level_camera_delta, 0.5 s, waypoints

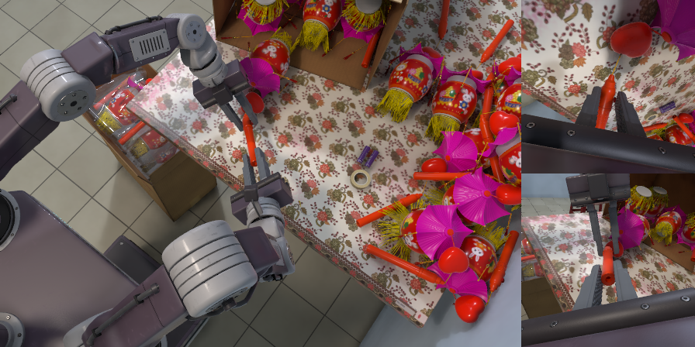R 14 882 366, -12 43 90, 83 -45 32, 19. L -3 926 474, 46 84 -30, 88 -38 30, 24. Camera 1742, 3 94 35, 100 -3 0

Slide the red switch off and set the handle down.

R500500500500500500493 L499504508502504498497
